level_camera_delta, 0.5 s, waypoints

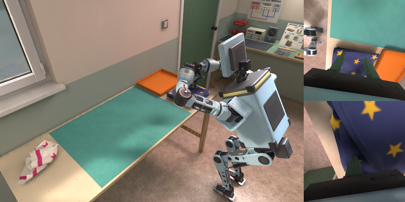R 382 1042 1681, 0 100 0, -68 0 -73, 0. L 233 910 1418, -13 99 11, -72 -17 67, 55. Base. Camera 1091, -1 58 81, 100 2 0

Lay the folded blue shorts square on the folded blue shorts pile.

R513502498500500500500 L500500500 B500500500
